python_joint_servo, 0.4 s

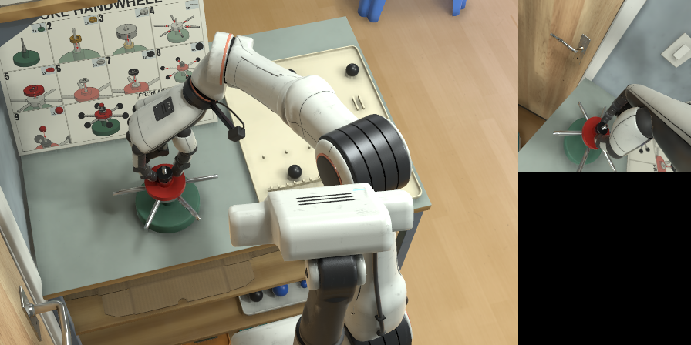R joints -11 9 113 26 67 -119, 499 223 1025, -1 0 -100, 6 100 0, 12, tips 21 43 176, 22 89 178, 9 64 89, -15 61 80, -31 60 72. Torso joints 540. Base. Camera -352 344 2333, 51 -19 -84, -30 -95 3
arm.servo_j([-0.190, 0.162, 1.973, 0.451, 1.172, -2.071])
arm.gripper.move(0.012)
arm.move_thumb(0.021, 0.043, 0.176)
arm.move_index(0.022, 0.089, 0.178)
arm.move_middle(0.009, 0.064, 0.089)
arm.move_ring(-0.015, 0.061, 0.080)
arm.move_little(-0.031, 0.060, 0.072)
torso.move(0.540)
base.move(0.000, 0.000, 0.000)

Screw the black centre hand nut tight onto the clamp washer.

arm.servo_j([-0.193, 0.129, 2.008, 0.487, 1.107, -2.014])
arm.gripper.move(0.000)
arm.move_thumb(0.024, 0.073, 0.166)
arm.move_index(0.027, 0.060, 0.167)
